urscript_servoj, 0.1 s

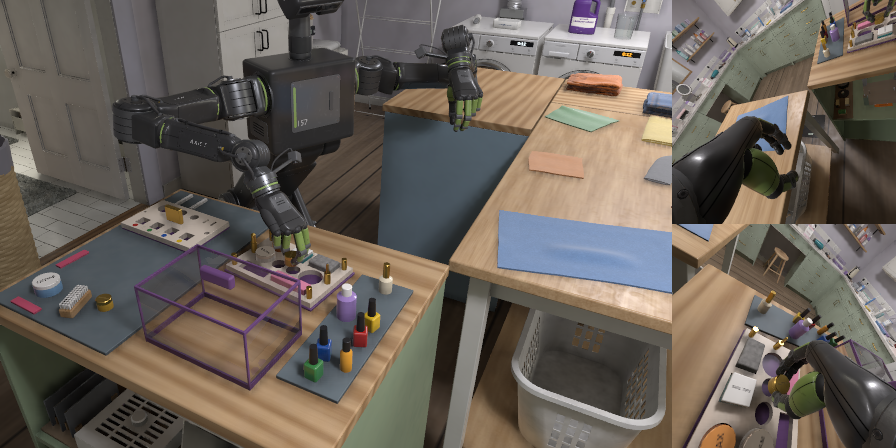R joints 111 71 -115 108 74 -52 35, 507 -335 62, 0 0 -100, 99 14 0, 22, tips 15 29 124, 23 66 125, 6 66 126, -10 42 56, -22 42 51. L joints 77 69 -42 125 88 -89 29, 400 249 203, 1 0 -100, -91 42 -1, 32, tips 15 -23 124, 24 -70 125, 7 -70 125, -10 -41 66, -21 -39 60. Torso joints 358. Base. Camera 1352 -825 698, -70 50 -50, 58 82 1
servoj([1.9333, 1.2432, -1.9998, 1.8832, 1.2928, -0.8991, 0.6194]) # right
rq_move(196) # right
set_thumb([0.015, 0.029, 0.124]) # right
set_index([0.023, 0.066, 0.125]) # right
set_middle([0.006, 0.066, 0.126]) # right
set_ring([-0.010, 0.042, 0.056]) # right
set_little([-0.022, 0.042, 0.051]) # right
servoj([1.3402, 1.2045, -0.7371, 2.1857, 1.5356, -1.5544, 0.5019]) # left
rq_move(170) # left
set_thumb([0.015, -0.023, 0.124]) # left
set_index([0.024, -0.070, 0.125]) # left
set_middle([0.007, -0.070, 0.125]) # left
set_ring([-0.010, -0.041, 0.066]) # left
set_little([-0.021, -0.039, 0.060]) # left
set_torso([0.358])
set_base([0.000, 0.000, 0.0000])

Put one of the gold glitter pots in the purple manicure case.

servoj([1.9115, 1.2453, -2.0042, 1.8864, 1.2657, -0.8770, 0.6385]) # right
rq_move(235) # right
set_thumb([0.015, 0.045, 0.119]) # right
set_index([0.022, 0.058, 0.123]) # right
set_middle([0.006, 0.057, 0.122]) # right
servoj([1.3403, 1.2040, -0.7375, 2.1844, 1.5353, -1.5543, 0.5012]) # left
rq_move(169) # left
set_base([0.000, 0.000, 0.0001])
